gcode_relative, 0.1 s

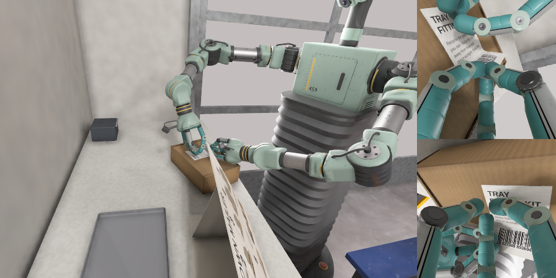R 542 -209 106, -12 43 -89, -72 -66 -22, 7, tips 0 -12 147, 10 6 146, -10 6 146. L 472 -192 106, 16 -94 -30, 4 -29 96, 0, tips 0 5 147, 6 -5 148, -8 -5 147. Base. Camera 1003 422 549, -57 -69 -44, -80 60 8

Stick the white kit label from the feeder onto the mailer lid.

T1 G91 G1 X0.2 Y0.4 Z-4.6 A0.0 B0.0 C0.0 S8.1
T2 G91 G1 X0.0 Y0.0 Z0.0 A0.0 B0.0 C0.0 S0.3
